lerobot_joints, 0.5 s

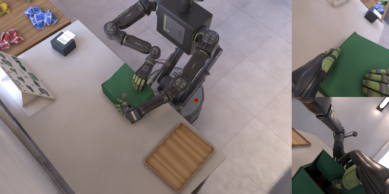R joints 79 12 -100 121 3 -91 95, 450 90 922, 54 17 -82, 78 25 57, 47, tips 16 17 124, 21 78 125, 4 80 126, -12 74 122, -28 76 109. L joints 79 14 -71 28 110 -99 -1, 535 104 890, -82 -25 -52, -55 61 57, 30, tips 55 -104 75, 27 -143 97, 5 -153 102, -18 -144 97, -40 -123 85. Torso joints 357. Base. Camera 1124 794 2506, -36 -35 -87, -72 70 1
{"right_j1.pos": 78.9, "right_j2.pos": 11.7, "right_j3.pos": -99.6, "right_j4.pos": 120.6, "right_j5.pos": 2.8, "right_j6.pos": -91.4, "right_j7.pos": 95.3, "right_grip.pos": 49, "right_thumb_x.pos": 15.8, "right_thumb_y.pos": 17.1, "right_thumb_z.pos": 124.4, "right_index_x.pos": 21.3, "right_index_y.pos": 78.0, "right_index_z.pos": 125.3, "right_middle_x.pos": 4.2, "right_middle_y.pos": 79.8, "right_middle_z.pos": 125.5, "right_ring_x.pos": -12.3, "right_ring_y.pos": 73.7, "right_ring_z.pos": 121.6, "right_little_x.pos": -27.8, "right_little_y.pos": 75.8, "right_little_z.pos": 108.9, "left_j1.pos": 78.8, "left_j2.pos": 13.6, "left_j3.pos": -71.1, "left_j4.pos": 28.1, "left_j5.pos": 110.1, "left_j6.pos": -98.9, "left_j7.pos": -1.5, "left_grip.pos": 31, "left_thumb_x.pos": 55.4, "left_thumb_y.pos": -103.8, "left_thumb_z.pos": 74.8, "left_index_x.pos": 26.5, "left_index_y.pos": -143.4, "left_index_z.pos": 96.9, "left_middle_x.pos": 4.6, "left_middle_y.pos": -153.2, "left_middle_z.pos": 101.7, "left_ring_x.pos": -17.5, "left_ring_y.pos": -144.4, "left_ring_z.pos": 97.2, "left_little_x.pos": -39.8, "left_little_y.pos": -123.3, "left_little_z.pos": 84.6, "t1.pos": 357.3, "forward.pos": 0.0, "left.pos": 0.0, "turn_left.pos": 0.0}

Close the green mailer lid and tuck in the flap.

{"right_j1.pos": 78.7, "right_j2.pos": 11.5, "right_j3.pos": -99.5, "right_j4.pos": 120.7, "right_j5.pos": 3.2, "right_j6.pos": -91.7, "right_j7.pos": 95.0, "right_grip.pos": 47, "right_thumb_x.pos": 14.5, "right_thumb_y.pos": 18.7, "right_thumb_z.pos": 124.3, "right_index_x.pos": 20.7, "right_index_y.pos": 77.7, "right_index_z.pos": 125.3, "right_middle_x.pos": 4.3, "right_middle_y.pos": 79.3, "right_middle_z.pos": 125.1, "right_ring_x.pos": -12.4, "right_ring_y.pos": 74.3, "right_ring_z.pos": 121.5, "right_little_x.pos": -27.8, "right_little_y.pos": 76.3, "right_little_z.pos": 109.0, "left_j1.pos": 78.8, "left_j2.pos": 13.5, "left_j3.pos": -71.1, "left_j4.pos": 28.0, "left_j5.pos": 110.1, "left_j6.pos": -98.9, "left_j7.pos": -1.5, "left_grip.pos": 30, "left_thumb_x.pos": 55.5, "left_thumb_y.pos": -104.2, "left_thumb_z.pos": 75.0, "left_index_x.pos": 26.4, "left_index_y.pos": -142.7, "left_index_z.pos": 96.7, "left_middle_x.pos": 4.6, "left_middle_y.pos": -153.1, "left_middle_z.pos": 101.9, "left_ring_x.pos": -17.4, "left_ring_y.pos": -144.4, "left_ring_z.pos": 97.2, "left_little_x.pos": -39.6, "left_little_y.pos": -122.7, "left_little_z.pos": 85.2, "t1.pos": 357.3, "forward.pos": 0.0, "left.pos": -0.1, "turn_left.pos": 0.0}
